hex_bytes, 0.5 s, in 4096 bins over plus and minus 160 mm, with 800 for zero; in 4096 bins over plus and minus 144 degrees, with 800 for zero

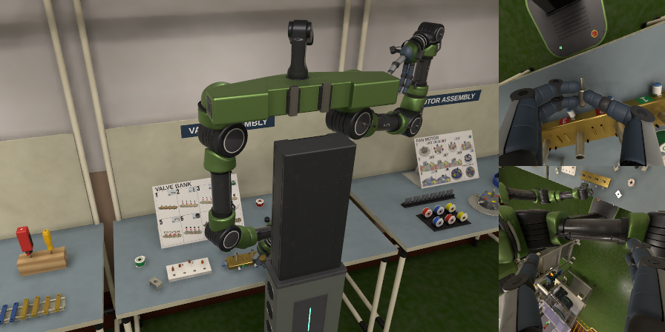R 527 446 1445, -42 85 -32, 63 53 57, 126, tips 0 -75 146, 12 74 147, -12 74 147. L 72 1263 1372, 0 100 0, -99 0 14, 3, tips 0 10 128, 12 -10 131, -12 -10 130. Base. Camera 2111, 0 48 88, 100 0 0

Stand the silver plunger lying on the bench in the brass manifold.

8008008008008008000008008008008008008008008008007B68206A37387D6918FFF800800800800800800800800800800800800
